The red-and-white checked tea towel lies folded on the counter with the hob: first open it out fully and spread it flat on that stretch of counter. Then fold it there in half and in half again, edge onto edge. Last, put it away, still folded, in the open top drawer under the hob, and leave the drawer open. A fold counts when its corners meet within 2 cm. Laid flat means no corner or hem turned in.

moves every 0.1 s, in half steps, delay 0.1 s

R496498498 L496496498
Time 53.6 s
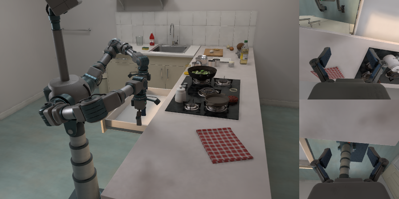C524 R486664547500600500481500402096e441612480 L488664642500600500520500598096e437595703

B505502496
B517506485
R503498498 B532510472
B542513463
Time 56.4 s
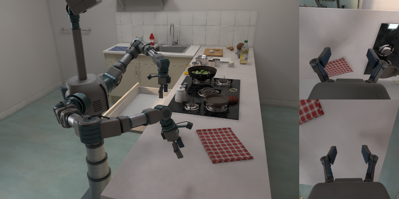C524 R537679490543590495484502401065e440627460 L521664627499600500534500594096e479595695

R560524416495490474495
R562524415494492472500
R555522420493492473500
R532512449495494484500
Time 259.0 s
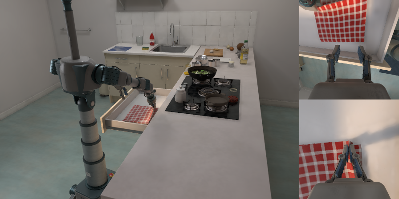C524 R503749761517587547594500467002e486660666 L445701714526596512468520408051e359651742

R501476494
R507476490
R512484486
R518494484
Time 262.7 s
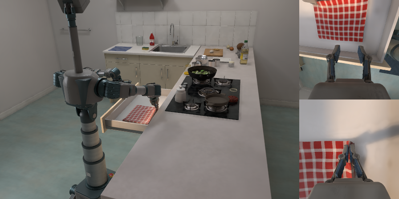C524 R509749757517587547594500467002e505668658 L445701714526596512468521408051e363661746

L507508522501486494500
L514514542498472491503
L515518554498464491500
L516518553500462490500
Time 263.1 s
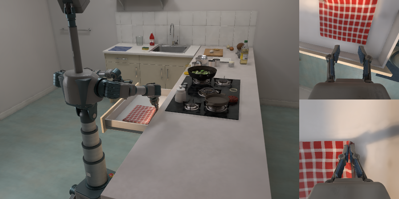C524 R509749757517587547594500467002e505668658 L448704721528595516485521403054e361664745

L515520551499464488500
L515518551499464488500
L516518553500464490500
L516520553500464490504
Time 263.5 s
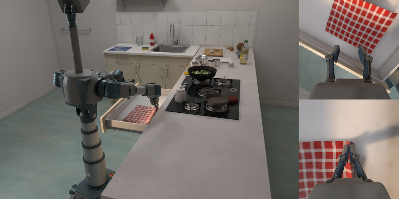C524 R509749757517587547594500467002e505668658 L452709733529593523514520403054e361667745

L515520551499464488500
L514522549499464488504
L514522549502462489500
L515524551502462489500
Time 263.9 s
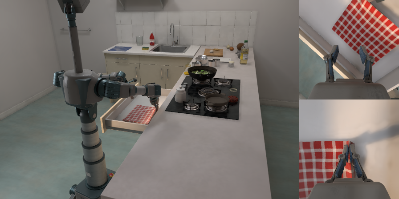C524 R509749757517587547594500467002e505668658 L456714744529591531541517411059e362671743

L518528551499464488500
L519532556499464488500
L518538561500464490500
L519544566502464489500
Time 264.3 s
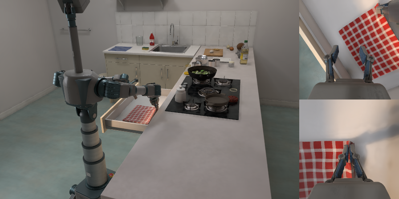C524 R509749757517587547594500467002e505668658 L461722757526589537565513425059e367675740

L520548567501464487500
L520552567501464487500
L519554566501462487500
L519554563499464488500
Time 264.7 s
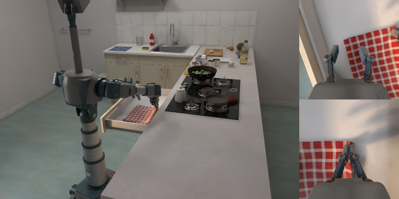C524 R509749757517587547594500467002e505668658 L466734772521588543584506446059e375679735

L519552560500466490500
L517550557502468489500e584484456
L510530537501478492500
hold
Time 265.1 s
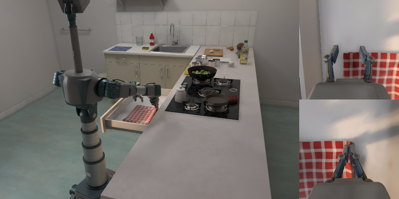C524 R509749757517587547594500467002e505667658 L470745784516587547594500467059e389677726

L497494500
L496494498502500499500
L496496498
hold
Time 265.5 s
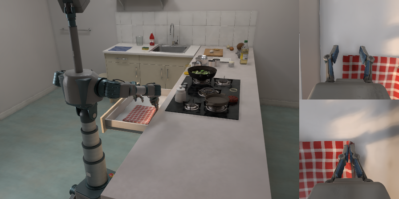C524 R509749757517587547594500467002e505667658 L470745784517587547594500467059e389677726

R498494497503500508500
R498492497506500518500
R499490498509500526500
R497492500510500527500
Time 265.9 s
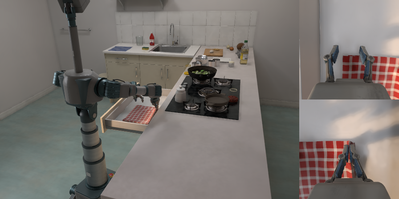C524 R509748757504586551593515467002e507668655 L470745784517587547594500467059e389677726

R494492499509500526500
R493494498509500526500
R494494499509500518500
hold
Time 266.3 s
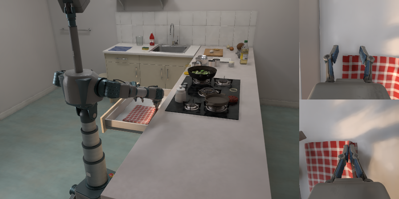C524 R509748757492583556590530468002e508672652 L470745784517587547594500467059e389677726

R496494498
hold
hold
hold
R493496500
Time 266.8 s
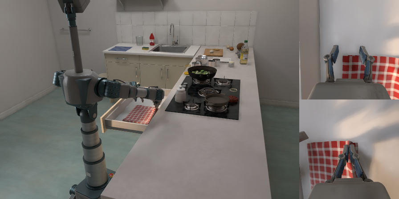C524 R509748757492582556590531468002e508672652 L470745784517587547594500467059e389677726

R487498502
R482498503
R482498503
hold
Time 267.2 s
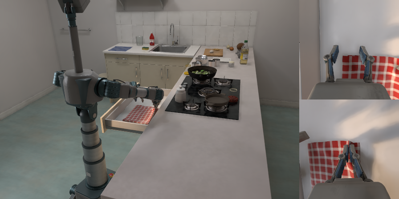C524 R506748758492582556590531468002e507672653 L470745784517587547594500467059e389677726

hold
R496496498
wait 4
R497496500
hold
hold
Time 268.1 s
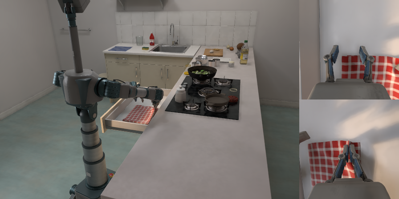C524 R506748758492582556590531468002e507672653 L470745784517587547594500467059e389677726

R496496498
hold
R496492498
R498484497500500503500
R504480495501500504500
R506482495504500505500
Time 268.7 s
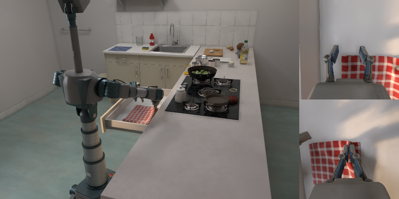C524 R507746758490582556589532468002e508672652 L470745784517587547594500467059e389677726

R506488495502500503500
R506492495
R505494496
hold
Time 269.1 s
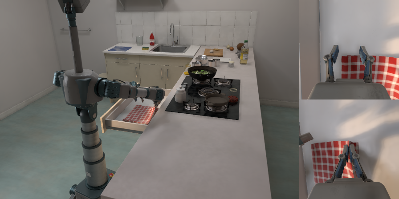C524 R509745758489581557589534469002e508672651 L470745784517587547594500467059e389677726

R498496497
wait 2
R499492498499500498500
R502490496499500496500
R502488496499500496500
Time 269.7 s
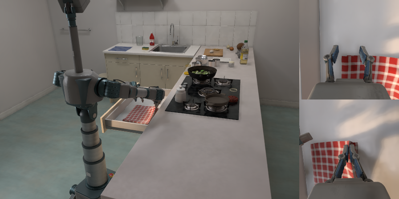C524 R509745757489582557589533469002e509671651 L470745784517587547594500467059e389677726

R502490496498500497500
hold
hold
hold
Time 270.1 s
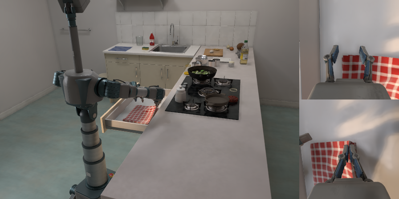C524 R510744757491582556590531468002e509670651 L470745784517587547594500467059e389677726

L479502495502500503471
L465510493503500508500
L470520493
L483522490
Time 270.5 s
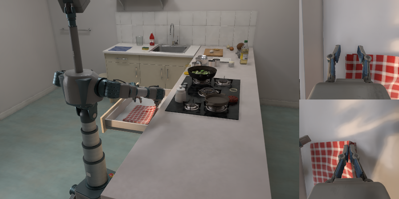C524 R510744757491582556590531468002e509670651 L465748783514586548594504467030e385679728

L491512492
L495500496
hold
hold
hold
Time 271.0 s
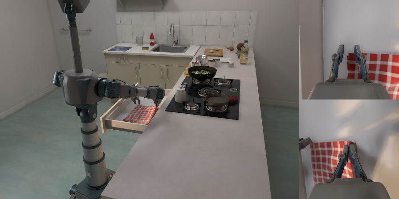C524 R510744757491582556590531468002e509670651 L465750783514586548594504467030e385680728

hold
hold
L496494495
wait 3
L497500500
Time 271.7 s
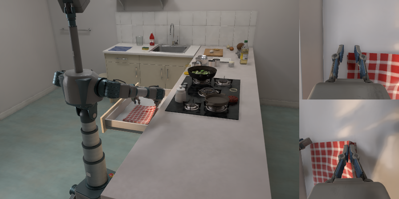C524 R510744757491582556590531468002e509670651 L465749782514586548594504467030e384680728

L497506500
L497508500
L496506498
L496502498
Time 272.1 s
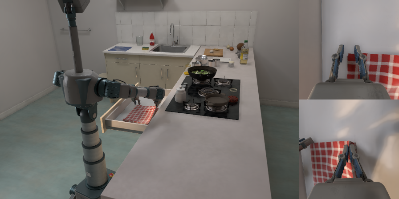C524 R510744757491582556590531468002e509670651 L465752782514586548594504467030e386681727

hold
hold
hold
L495492494
L494490492
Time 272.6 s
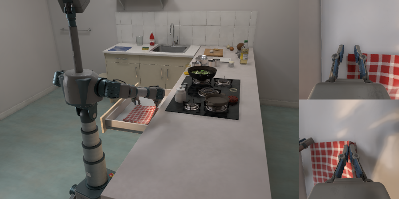C524 R510744757491582556590531468002e509670651 L465752782514586548594504467030e386681727

L494494492
L495500494
L496504495
L496506498
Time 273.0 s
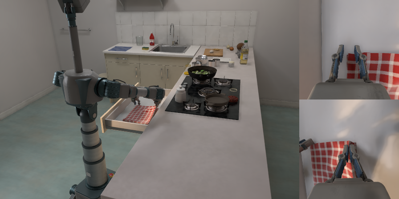C524 R510744757491582556590531468002e509670651 L464752781514586549594504467030e385681727

hold
hold
hold
L493504500
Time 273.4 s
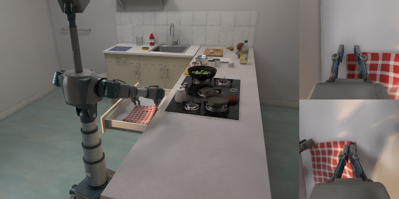C524 R510744757491582556590531468002e509670651 L465752781514586549594503466030e385682727

L488502501
L484502502
L482502503
L481502504
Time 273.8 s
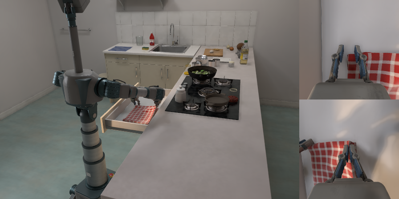C524 R510744757491582556590531468002e509670651 L463752782515586548594503466031e383682728

L481502504
hold
hold
hold
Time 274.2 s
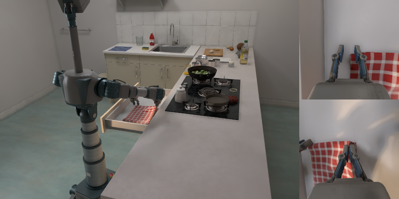C524 R510744757491582556590531468002e509670651 L462752782515586548594503466031e381682729

L499490506501500502504
L507478510500500500518
L520470507
L524470499499500498516
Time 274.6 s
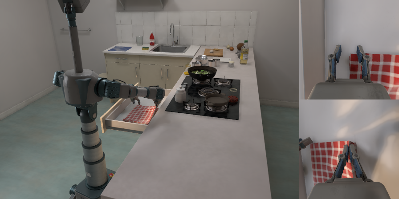C524 R510744757491582556590531468002e509670651 L465749784515587548594502466051e384680728

R498496497502500499500 L526470498499500496500
L523472498
L512482499
hold
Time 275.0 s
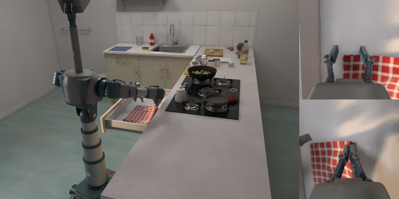C524 R510744757491582556590531469002e509670651 L470745784516586547594501466061e389677726

hold
R496494498 L495496496
hold
hold
